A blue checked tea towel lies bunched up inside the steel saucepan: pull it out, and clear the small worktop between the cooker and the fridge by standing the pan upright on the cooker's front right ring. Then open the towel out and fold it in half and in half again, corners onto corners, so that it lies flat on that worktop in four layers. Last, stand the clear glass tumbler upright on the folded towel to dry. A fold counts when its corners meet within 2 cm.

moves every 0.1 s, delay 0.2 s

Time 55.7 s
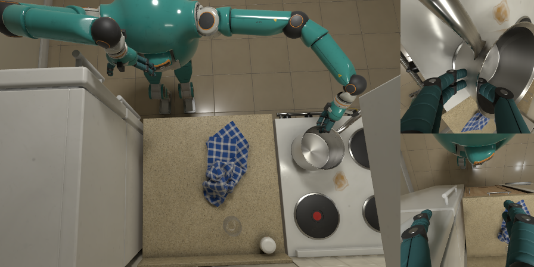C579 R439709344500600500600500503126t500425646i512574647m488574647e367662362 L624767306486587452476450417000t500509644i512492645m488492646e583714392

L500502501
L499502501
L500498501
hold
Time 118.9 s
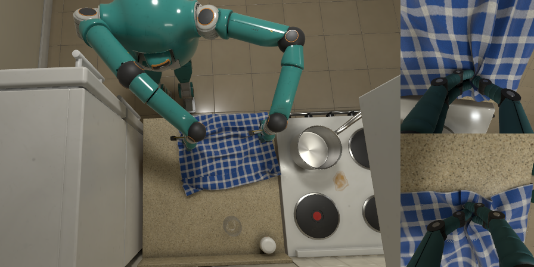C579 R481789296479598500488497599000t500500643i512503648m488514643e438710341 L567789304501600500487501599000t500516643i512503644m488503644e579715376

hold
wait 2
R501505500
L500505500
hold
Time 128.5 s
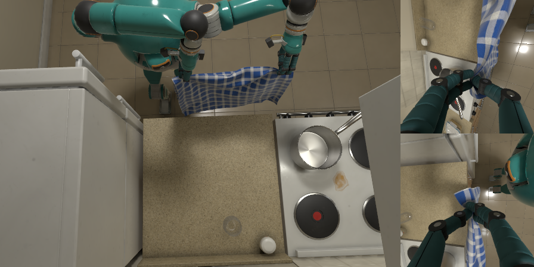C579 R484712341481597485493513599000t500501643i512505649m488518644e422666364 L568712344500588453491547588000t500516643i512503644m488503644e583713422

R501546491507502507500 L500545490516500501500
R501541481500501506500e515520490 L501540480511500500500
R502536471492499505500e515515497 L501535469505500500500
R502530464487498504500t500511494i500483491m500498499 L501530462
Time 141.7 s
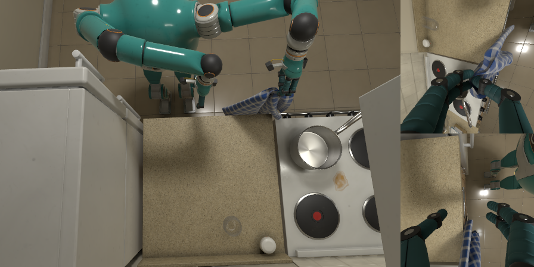C579 R495745336481598495496505600072t500455645i512544647m488543647e432682353 L568710327500587451491549587000t500516643i512503644m488503644e583707410

Rt500501501i500499500 L499470527490500501500
L498470527490500501500
L498473524491500500500
L499479518493500500500
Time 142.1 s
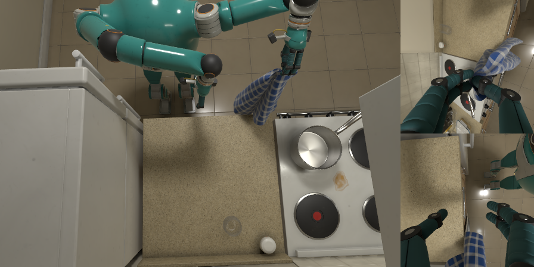C579 R495745336481598495496504600071t500455645i512543647m488543647e432682353 L567696339499578437491562578000t500516643i512503644m488503644e583710418

L500486512495500500500
L500493506
hold
hold
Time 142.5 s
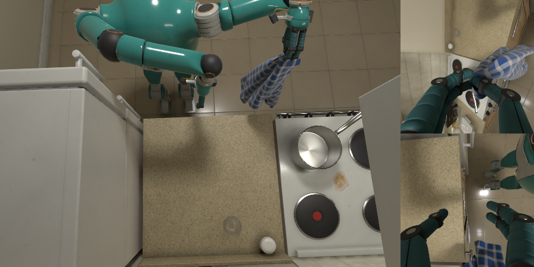C579 R494745336481598495496504600070t500456646i512543647m488543647e432682353 L567688346499571430491570571000t500516643i512503644m488503644e583711421

hold
hold
hold
hold
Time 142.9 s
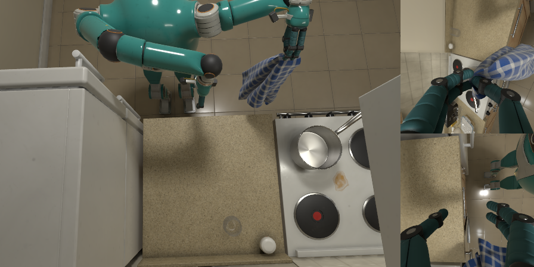C579 R494745336481598495496504600070t500456646i512543647m488543647e432682353 L567688347499571430491570571000t500516643i512503644m488503644e583711421

hold
hold
hold
hold
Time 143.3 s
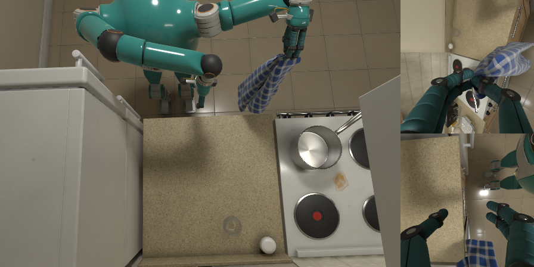C579 R494745336481598495496504600070t500456646i512543647m488543647e432682353 L567688347499571430491570571000t500516643i512503644m488503644e583711421

hold
hold
hold
hold
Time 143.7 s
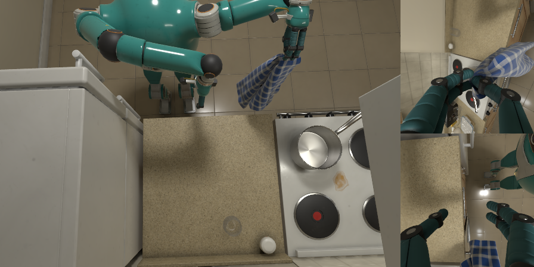C579 R494745336481598495496504600070t500456646i512543647m488543647e432682353 L567688347499571430491570571000t500516642i512503644m488503644e583711421

hold
hold
hold
hold
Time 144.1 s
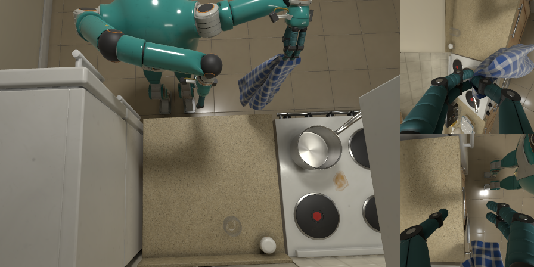C579 R494745336481598495496504600070t500456646i512543647m488543647e432682353 L567688347499571430491570571000t500516642i512503644m488503644e583711421

hold
hold
hold
hold
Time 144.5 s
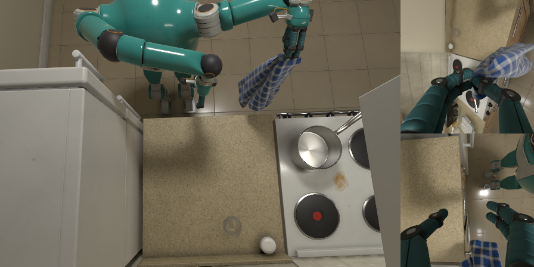C579 R494745336481598495496504600070t500456646i512543647m488543647e432682353 L567688347499571430491570571000t500516642i512503644m488503644e583711421

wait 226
R501501500500501499500m500499500 L500500500500499500500
R508505503499503496500t500505500i500495500m500495500 L500499501500496500500
R516509507497504492500 L499499503500491500500
R522513510496506488500i500495500m500495500 L498498504500487500500
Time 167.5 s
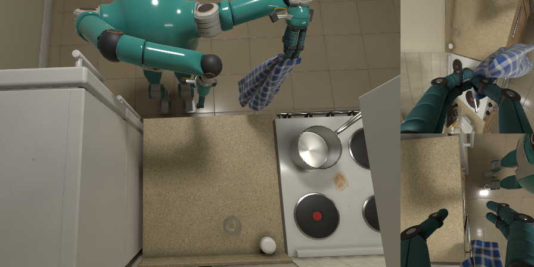C579 R495745336482598495496505600070t500456646i512543647m488543647e432682353 L567688347500571430491570571000t500516642i512503644m488503644e583711421

R525514510495507486500t500501500i500499500m500499500 L498497504500484500500
R526515510495508486500t500507499i500495499m500495499e502494508 L498498503500483500500
R526515511495508486500t500503500i500497500m500498500 L499498503500483500500
R524515511495507487500t500506499i500495499m500495500 L500498504501484500500e497489496
